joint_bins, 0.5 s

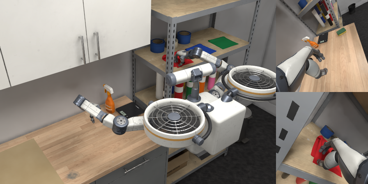R joints 123 70 -82 117 74 -82 49, 460 -256 1320, 35 -2 -94, 93 -6 35, 25, tips 15 28 124, 24 67 125, 6 68 125, -10 40 66, -21 39 60. L joints 114 76 -97 55 122 -99 -74, 398 458 1183, 0 -1 -100, -50 87 -1, 31, tips 15 -24 124, 24 -70 125, 6 -70 125, -10 -41 66, -21 -39 59. Torso joints 671. Camera -921 1076 2326, 68 -48 -55, -58 -81 0

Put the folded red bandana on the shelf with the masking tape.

137 116 136 109 137 116 119 167 128 114 126 128 138 128 128 138 128 128 128 128 128 128 128 128 128 128 128 128 128 128 82 128 128 128 128 128 128 128 128 128 128 128 128 128 128 128 128
